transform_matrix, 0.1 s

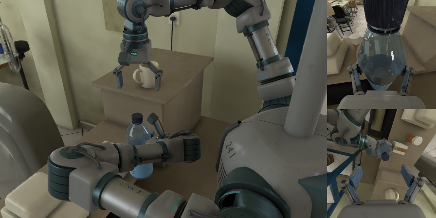R 400 -57 566, 1 0 -100, 94 34 1, 96. L 436 -70 352, 93 -12 -35, -13 -99 0, 76. Base. Camera 0 490 901, 43 -74 -51, -87 -50 -1
right matrix: -0.343 0.939 0.006 0.400 0.939 0.343 0.004 -0.057 0.002 0.007 -1.000 0.566; gripper: 0.096
left matrix: 0.343 -0.134 0.930 0.436 -0.051 -0.991 -0.125 -0.070 0.938 -0.004 -0.347 0.352; gripper: 0.076
base: 0.000 0.000 0.000

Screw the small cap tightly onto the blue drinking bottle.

right matrix: -0.344 0.939 0.003 0.398 0.939 0.344 0.000 -0.064 -0.001 0.002 -1.000 0.572
left matrix: 0.346 -0.108 0.932 0.438 -0.043 -0.994 -0.099 -0.106 0.937 -0.006 -0.348 0.352; gripper: 0.066
